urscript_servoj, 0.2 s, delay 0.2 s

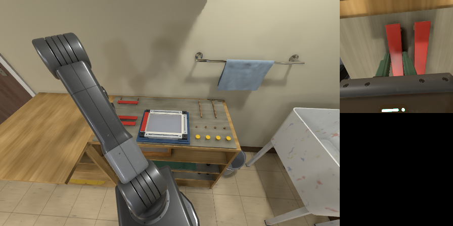R joints -19 52 84 0 44 134, 577 109 811, 0 0 -100, 91 -42 0, 25. Torso joints 443. Base. Camera -93 -29 1486, 65 -26 -72, -37 -93 0
servoj([-0.3312, 0.9055, 1.4648, 0.0002, 0.7675, 2.3408])
rq_move(197)
set_torso([0.443])
set_base([0.000, 0.000, 0.0000])

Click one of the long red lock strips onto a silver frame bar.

servoj([-0.3237, 0.8198, 1.4768, 0.0002, 0.8404, 2.3336])
rq_move(254)
set_base([0.000, 0.000, 0.0001])
